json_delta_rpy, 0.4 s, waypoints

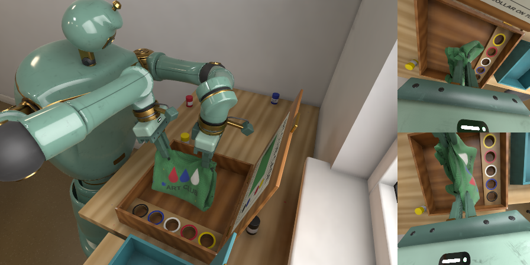R 435 -33 191, 31 7 -95, 21 -98 0, 8. L 552 -5 191, -8 -1 -100, 21 -98 -1, 7. Base. Camera 778 -419 672, -40 67 -63, 85 53 1

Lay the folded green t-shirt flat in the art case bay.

{"right": {"position": {"x": -2.8, "y": 1.5, "z": -13.4}, "rotation": {"roll": -0.2, "pitch": -0.5, "yaw": -5.1}, "grip": 0.04}, "left": {"position": {"x": -1.6, "y": -8.6, "z": -15.2}, "rotation": {"roll": -0.3, "pitch": -0.8, "yaw": -5.0}, "grip": 0.05}, "base": {"forward": -0.1, "left": -0.1, "turn_left": 0.0}}
